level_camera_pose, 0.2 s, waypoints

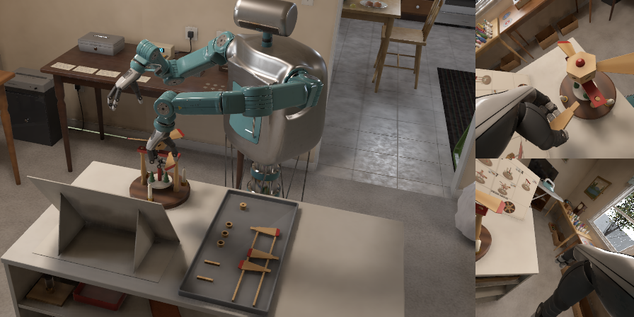R -381 927 1864, 0 100 0, -83 0 -56, 96, tips 15 -12 123, 21 106 124, 4 106 125. L -178 948 1499, 47 88 4, 88 -47 -1, 27, tips 16 -25 124, 21 -66 125, 4 -68 126. Base. Camera 1157, 3 53 85, 100 -6 0
R405732716500600500417500444096t500500500i500500500m500500500 L456737625547588504588453499027t500500500i500500500m500500500 B500500500

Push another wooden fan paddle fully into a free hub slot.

L449734629549587510586450512012t500490498i500506499m500505499
